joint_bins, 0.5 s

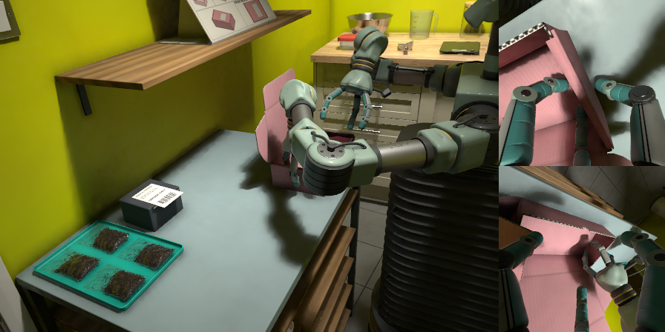R joints 88 12 -56 119 -129 113 162, 380 87 956, 14 52 -85, 2 85 52, 116, tips 0 -66 146, 57 32 147, -57 33 147. L joints 92 49 -78 110 -130 127 113, 461 249 842, 0 0 -100, -10 99 0, 43, tips 0 30 146, 25 -15 146, -26 -15 146. Torso joints 181. Base. Camera 87 1147 1413, 45 -75 -48, -88 -47 -8

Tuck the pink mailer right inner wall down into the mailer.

86 180 160 110 168 101 59 208 128 128 128 128 128 128 128 128 128 128 128 128 128 128 128 128 78 128 128 128 128 128 128 128 128 128 128 128 128 128
